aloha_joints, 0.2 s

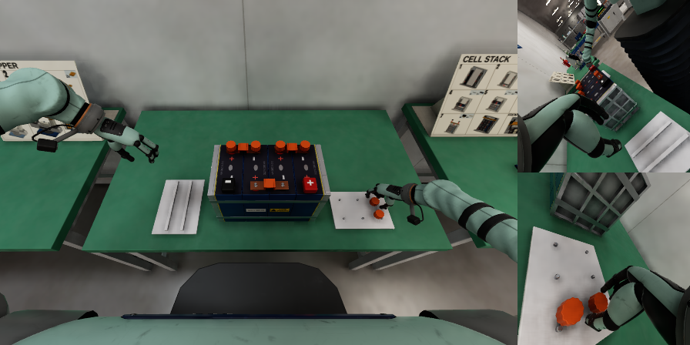R joints 13 63 -39 78 110 -37 -46, 404 -408 29, 0 0 -100, 77 64 0, 26, tips 12 12 104, 13 66 105, 6 36 62. L joints 55 85 -61 104 145 -71 -51, 404 293 282, 0 0 -100, -1 100 0, 38, tips 13 -14 104, 18 -65 105, 3 -65 105. Torso joints 328. Base. Head 0 54. Camera 89 0 705, 54 0 -84, 0 -100 0
[0.957, 1.478, -1.071, 1.816, 2.529, -1.240, -0.886, 0.47, 0.013, -0.014, 0.104, 0.018, -0.065, 0.105, 0.003, -0.065, 0.105, 0.224, 1.093, -0.672, 1.364, 1.921, -0.639, -0.799, 0.33, 0.012, 0.012, 0.104, 0.013, 0.066, 0.105, 0.006, 0.036, 0.062, 0.328, 0.000, 0.000, 0.000, -0.001, 0.950]

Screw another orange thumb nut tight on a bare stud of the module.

[0.957, 1.477, -1.071, 1.816, 2.529, -1.240, -0.886, 0.47, 0.013, -0.014, 0.104, 0.018, -0.065, 0.105, 0.003, -0.064, 0.105, 0.225, 1.093, -0.673, 1.365, 1.919, -0.638, -0.797, 0.24, 0.013, 0.017, 0.104, 0.013, 0.061, 0.105, 0.006, 0.036, 0.062, 0.328, 0.000, 0.000, 0.000, -0.001, 0.950]
